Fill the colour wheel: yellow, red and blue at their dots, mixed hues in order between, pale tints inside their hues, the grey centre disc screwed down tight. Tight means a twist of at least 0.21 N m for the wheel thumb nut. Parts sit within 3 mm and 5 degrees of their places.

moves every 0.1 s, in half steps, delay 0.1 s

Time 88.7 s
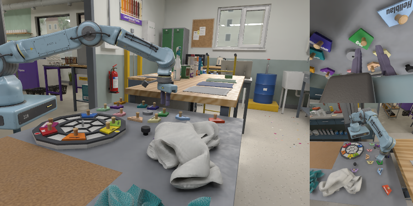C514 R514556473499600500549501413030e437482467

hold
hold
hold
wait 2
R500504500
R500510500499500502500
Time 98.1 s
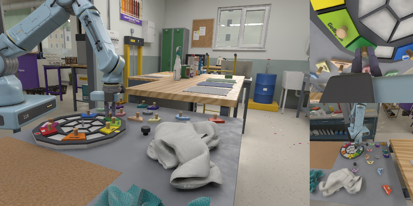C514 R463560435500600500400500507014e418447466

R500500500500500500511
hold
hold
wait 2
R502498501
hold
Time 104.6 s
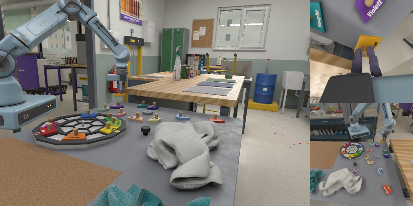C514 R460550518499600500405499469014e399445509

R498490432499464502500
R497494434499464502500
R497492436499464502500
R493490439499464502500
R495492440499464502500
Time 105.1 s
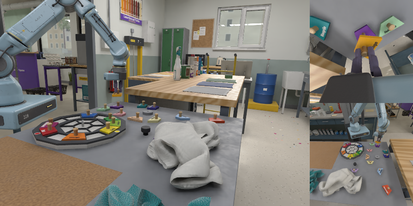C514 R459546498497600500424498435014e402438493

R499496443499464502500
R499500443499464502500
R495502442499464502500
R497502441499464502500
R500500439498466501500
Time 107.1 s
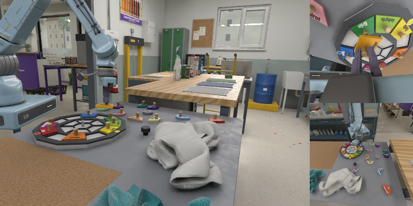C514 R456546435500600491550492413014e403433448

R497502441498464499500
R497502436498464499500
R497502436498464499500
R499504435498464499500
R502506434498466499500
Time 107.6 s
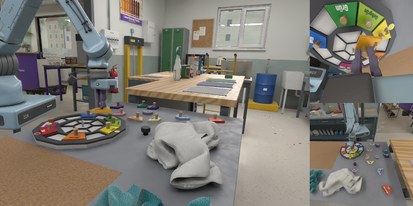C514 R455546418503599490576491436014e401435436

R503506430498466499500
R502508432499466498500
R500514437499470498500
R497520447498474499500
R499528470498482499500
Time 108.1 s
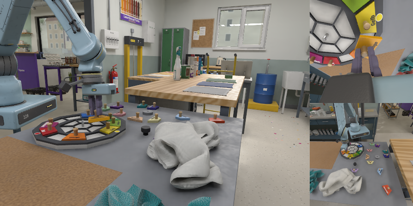C514 R455549401507599490591489460014e399438424

R497534489500492500500
R498530499
R498522499
R500510500
R500502500500498500500
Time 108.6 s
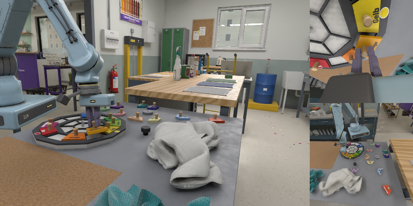C514 R455556397508599490594489468014e402443419

R500500500
hold
hold
R500502500
R501506498500502500500
R501508498
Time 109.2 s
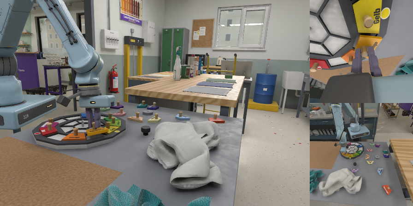C514 R455557397508599490594489468014e402443419

hold
R500502500
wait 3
R500502500
R498504499501498498500
R498504499
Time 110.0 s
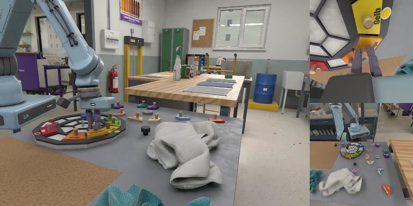C514 R455558397508599490594489469014e402444418

R498504499
R499504502
R499502504
R497500503
R497500503502500501500
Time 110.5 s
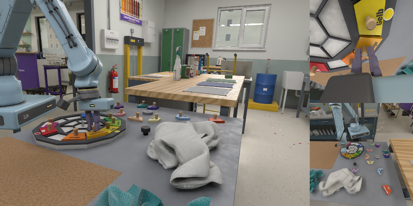C514 R454559397509599490594489469014e402444418

R499502504505500504500
R499502502506500506500e502506492
R502502501508500507500e503508490
R502502501508500507500
R502504499508500507500
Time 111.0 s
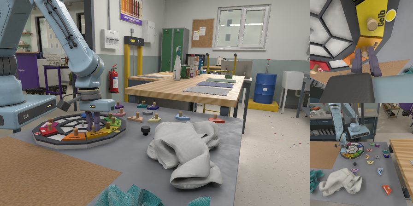C514 R454559398504600496595494468014e403445416

R501504498507500504500
R501504498505500504500
R500502500
hold
hold
R500502500500500500515
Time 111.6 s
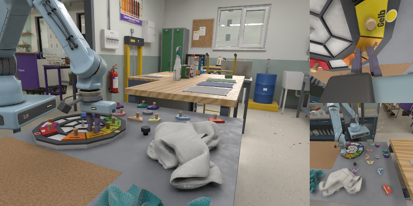C514 R454560397501600500595499468014e403447413

R500502500500500500511
hold
hold
R498498499
R498498501
R498498501
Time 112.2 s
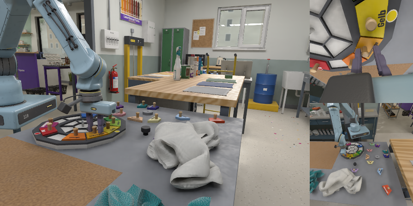C514 R454560397501600500595499468025e403447413

R498498501
hold
hold
hold
R501484502
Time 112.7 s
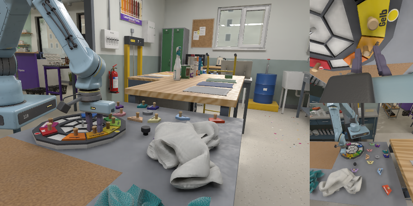C514 R454560398501600500595499468025e402447413

R504466507
R509458517
R513460533500498500500
R519470554500496500500
R521480573500496500500
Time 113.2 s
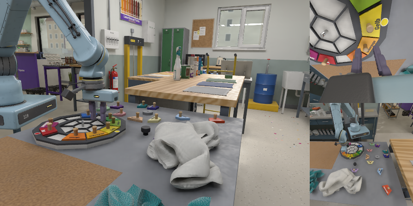C514 R457550405501600500595499469025e400441419

R527488590500496500500
R529490597500494500500
R530492595500494500500
R528494592500496500500
R527496590500496500500
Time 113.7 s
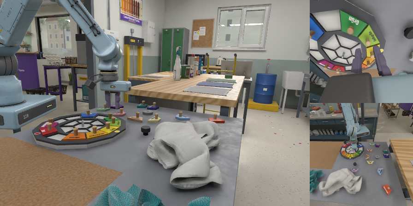C514 R464547430501600500596499474025e405439433

R526498592500494500500
R526498592500494500500
R527496596500494500504
R530500595500494500500
R531504591499494502500
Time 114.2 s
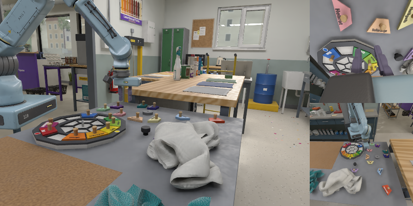C514 R471547454501600500598499479029e410440444

R531506589499494502497
R531502591500494500500
R529502590500494500500
R528504592500494500500
R527508590500494500500
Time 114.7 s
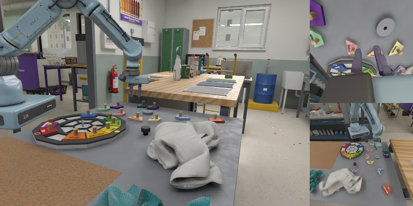C514 R479548478500600500599500484026e417446458

R524508585
R521508573500496500500
R519508567
R517510560502496499500
R513516552502496499504
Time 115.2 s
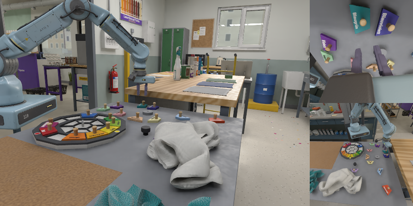C514 R485550500500600500599500488026e423454471

R509520540500498500500
R508524530
R506524514500498500497
R501524504
R500514500
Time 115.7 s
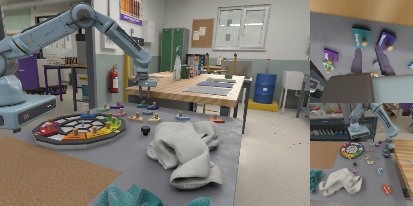C514 R488556508500600500600500490027e426461477

hold
hold
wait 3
R499504502500502500500
R498510501
R498518501
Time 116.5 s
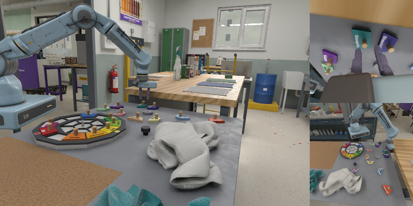C514 R487558508500600500599500490027e427462477

R499522502
R499520502
R500518500
R500514500
R499512502
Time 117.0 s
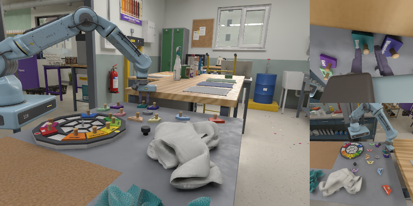C514 R487563508500600500599500490027e428464478

hold
hold
R501500498500500500484
hold
R500500500
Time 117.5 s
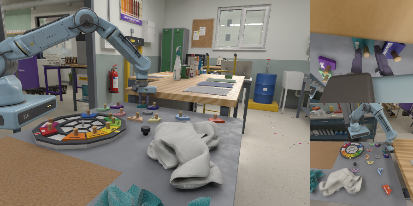C514 R487564508500600500599500490020e428465478

hold
hold
R500500500500500500496
R500500500500500500505
hold
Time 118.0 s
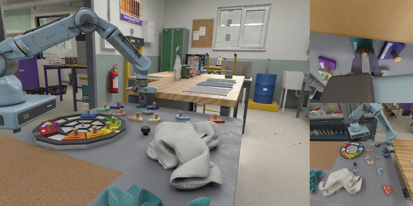C514 R487564508500600500599500490014e428465478

hold
R500484500
R499466502
R498448501500506500500
R496440499499512502500
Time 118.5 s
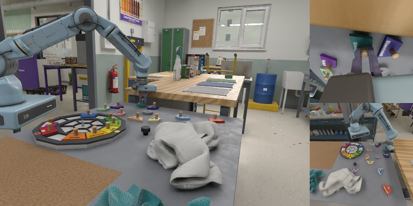C514 R487559509500600500599500489014e426461478

R486446479499522502500
R475462459501532502500
R468474448501536502500
R468482448501536502500
R470490449501538502500
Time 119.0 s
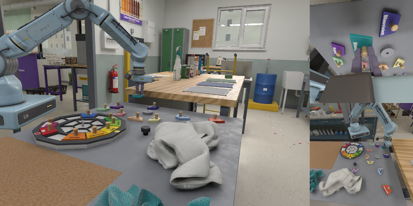C514 R481548500498600501593502464014e419449472

R472494449501538502500
R475494451501536502500
R477492451501536502500
R479494454501536502500
R476494455501536502500
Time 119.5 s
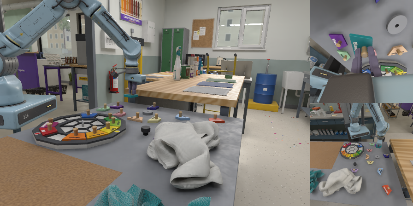C514 R474546486497600503574504433014e414443466

R474496456501536502500
R474498454502536501500
R474500454504536501500
R474500454504536501500
R472500454501536502500
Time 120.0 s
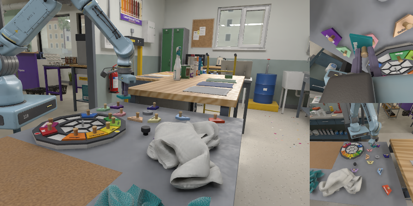C514 R467545474498600507547507412014e409437461

R471500458501536502500
R473502458502536501500
R474502454502536501500
R470504453502536501500
R469506451502536499500
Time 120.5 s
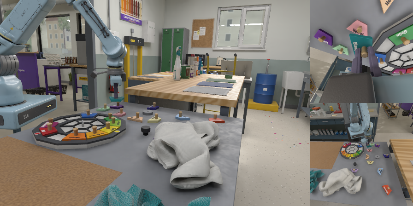C514 R460545462499600509514509401014e405434456

R468508446502536499500
R471510445502534501500
R471516451502532501500
R474522461502528499500
R485528474502520499500
